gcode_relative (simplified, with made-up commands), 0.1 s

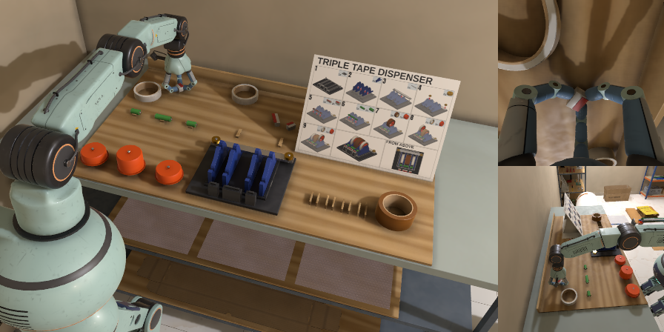R 706 30 16, 7 0 -100, 85 -52 6, 17, tips 0 -20 132, 13 8 132, -13 8 131. Base. Camera -607 -635 1035, 69 21 -69, 32 -95 3

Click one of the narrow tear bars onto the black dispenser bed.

G91 G1 X-4.4 Y-2.3 Z12.5 A0.0 B0.0 C-1.0 S2.6
